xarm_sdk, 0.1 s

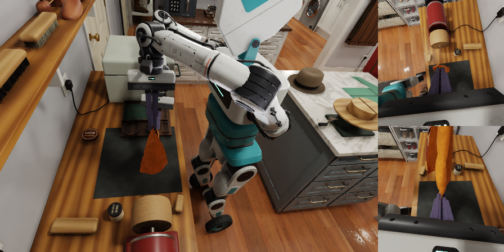R 423 53 176, 21 58 -78, 94 -34 0, 3. L 450 163 358, 6 32 -94, 99 -16 1, 2. Base. Camera 529 623 830, -29 -65 -71, -95 30 11
right.set_servo_cartesian([423.4, 53.0, 176.2, 179.8, -38.5, 70.2])
right.set_gripper_position(17)
left.set_servo_cartesian([450.0, 163.3, 358.2, 179.6, -19.2, 80.8])
left.set_gripper_position(15)
base.move(0.0, 0.0, 0.0)

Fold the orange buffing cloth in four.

right.set_servo_cartesian([406.9, 40.6, 180.2, 179.8, -29.9, 72.6])
right.set_gripper_position(0)
left.set_servo_cartesian([435.8, 173.7, 342.6, 179.9, -13.2, 80.7])
left.set_gripper_position(29)
